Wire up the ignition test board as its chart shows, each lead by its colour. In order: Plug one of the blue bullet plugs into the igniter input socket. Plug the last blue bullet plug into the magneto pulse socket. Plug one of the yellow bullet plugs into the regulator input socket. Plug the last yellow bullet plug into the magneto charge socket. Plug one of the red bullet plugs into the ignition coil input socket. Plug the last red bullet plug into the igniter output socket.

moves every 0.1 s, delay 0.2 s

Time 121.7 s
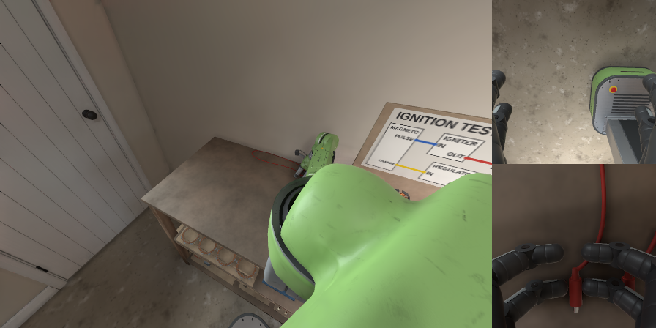C542 R574668413478596514552500586009t518487628i518511627m482513627r482488627e556615334 L369673227500600500567500574126t518574647i518426647m482426647r482574647e441628206 E452542

R499499499497500495500i500493498r500514493
Rt500505498i500491495m500484491r500516491
Ri500491494r500516490
hold
R501499499500500499500t500505497
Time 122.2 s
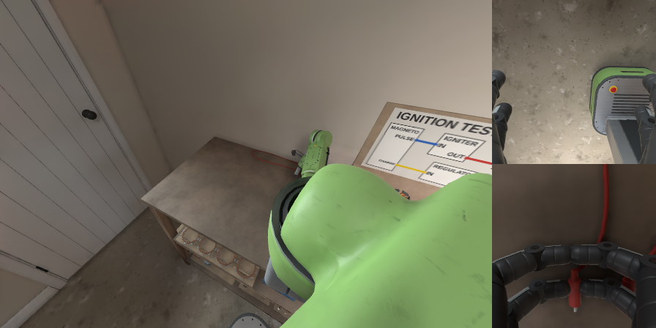C542 R574668413486599509552500586000t518493626i518504625m482511627r482489627e554614336 L369672226500600500567500574126t518574647i518426647m482426647r482574647e441628206 E452542

hold
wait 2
R500499498
R500499498499500499500
hold
hold
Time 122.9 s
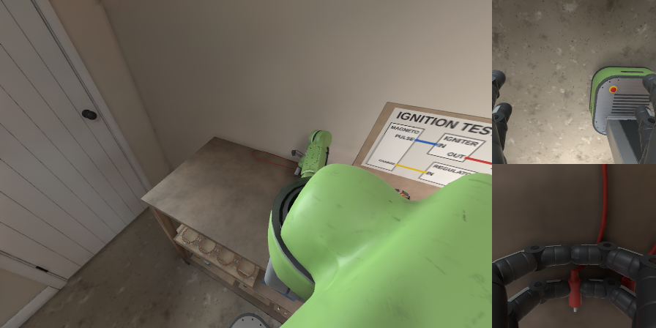C542 R574668412487599508552500586000t518493626i518504625m482511627r482489627e554614336 L369672226500600500567500574126t518574647i518426647m482426647r482574647e441628206 E452542

hold
R499499498500500499500
R499497498
R500494499
R500488499
R500483499
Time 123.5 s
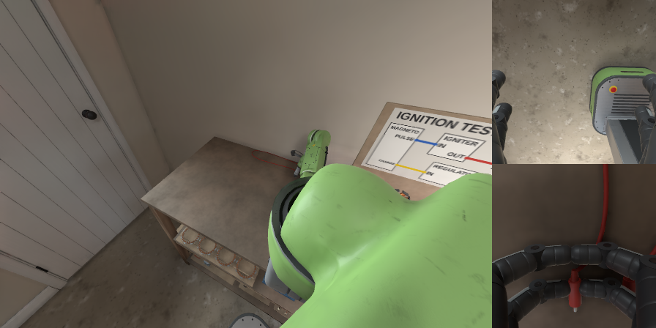C542 R574668412488599507552500586000t518493626i518504625m482511627r482489627e553614336 L369672226500600500567500574126t518574647i518426647m482426647r482574647e441628206 E452542

R500481499
R500483499
R500487498
R500491498
R500495498
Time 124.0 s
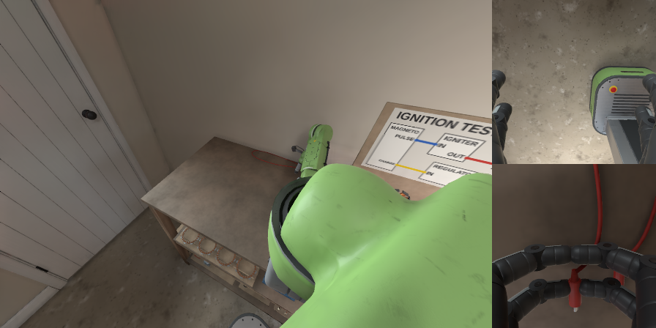C542 R574661412488599508552500586000t518493626i518504625m482511627r482489627e553611337 L369672226500600500567500574126t518574647i518426647m482426647r482574647e441628206 E452542

R500497499
hold
hold
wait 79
R498496493500499500500
R496493487500497500500
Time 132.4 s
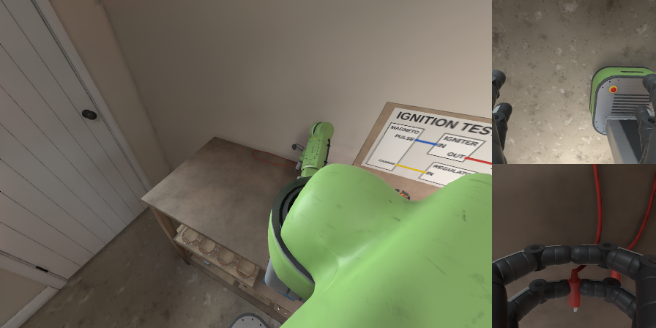C542 R574659412488599507552500586000t518493626i518504625m482511627r482489627e553611337 L369672226500600500567500574126t518574647i518426647m482426647r482574647e441628206 E452542

R493488478500494500500
R491485468500490500500
R492489456500482500500
R494495446499474501500
R495497441498469501500
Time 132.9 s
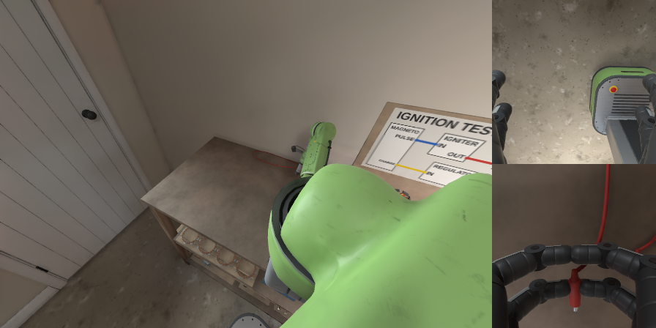C542 R571654399488599507538498593000t518493626i518504625m482511627r482489627e550616327 L369672226500600500567500574126t518574647i518426647m482426647r482574647e441628206 E452542

R497497439498467500500
R502499440498464500500
R510502444498462501500
R527504454498462501500
R542505463498463501500
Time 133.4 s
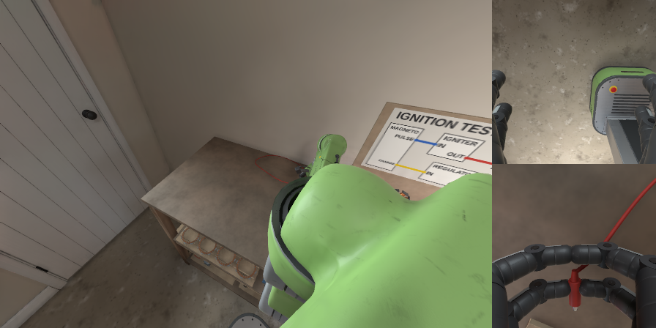C542 R570653373487599500485498599000t518493625i518504625m482511627r482489627e546614310 L369673227500600500567500574126t518574647i518426647m482426647r482574647e442628206 E452542

R542505462498465501500
R533505457498468501500
R527505456498471500500e501498483 Le500499500
R525505461498474500500e502504488
R527506472499479500500
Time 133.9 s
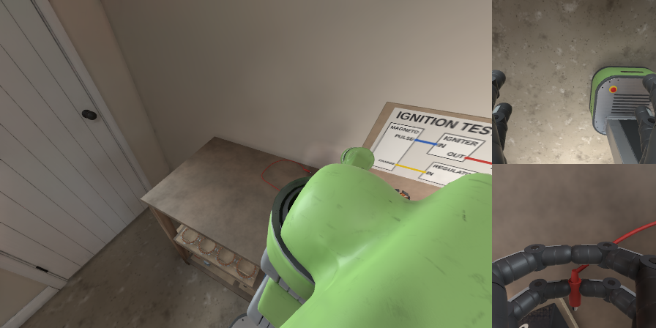C542 R589656349489599490428499569000t518493625i518504625m482511627r482489627e547607298 L369672226500600500567500574126t518574647i518426647m482426647r482574647e441628206 E452542

R530507482499483499500
R529506491499487499500
R526505496499490500500
R519503501
R513502503500498499500
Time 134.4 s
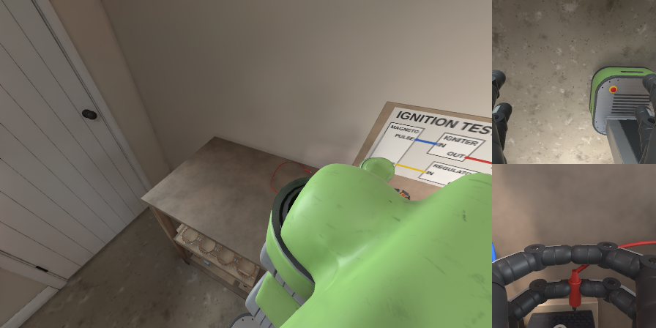C542 R603658341492599486411499545000t518493625i518504625m482511627r482489627e553607298 L369672227500600500567500574126t518574647i518426647m482426647r482574647e441627206 E452542

R506500503
hold
hold
hold
R500500499
